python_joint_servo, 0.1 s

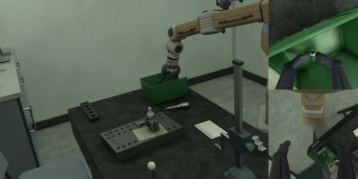R joints 126 -11 -89 89 -84 35 103, 284 14 309, 0 0 -100, 0 100 0, 126, tips 0 -74 146, 0 74 147. L joints 81 -3 -110 32 -60 3 -26, 559 159 28, 24 -1 -97, 88 42 22, 15, tips 0 14 146, 0 -18 146. Torso joints 577. Camera 30 1615 698, 41 -83 -39, -91 -39 -13
right.servo_j([2.203, -0.198, -1.549, 1.555, -1.465, 0.612, 1.793])
right.gripper.move(0.126)
right.move_thumb(0.000, -0.074, 0.146)
right.move_index(0.000, 0.074, 0.147)
left.servo_j([1.412, -0.045, -1.919, 0.550, -1.047, 0.045, -0.458])
left.gripper.move(0.015)
left.move_thumb(0.000, 0.014, 0.146)
left.move_index(0.000, -0.018, 0.146)
torso.move(0.577)

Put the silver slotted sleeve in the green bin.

left.servo_j([1.440, 0.009, -1.876, 0.672, -1.072, -0.017, -0.420])
left.gripper.move(0.022)
left.move_thumb(0.000, 0.019, 0.146)
left.move_index(0.000, -0.022, 0.146)
